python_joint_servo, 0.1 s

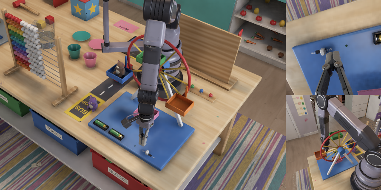R joints 20 53 121 -1 -3 -154, 371 -135 61, 15 -5 -99, -70 -71 -7, 0. Camera 1133 -307 1008, -72 15 -68, 15 99 6
arm.servo_j([0.350, 0.922, 2.116, -0.017, -0.058, -2.688])
arm.gripper.move(0.000)

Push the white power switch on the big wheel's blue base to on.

arm.servo_j([0.350, 0.923, 2.118, -0.008, -0.060, -2.697])
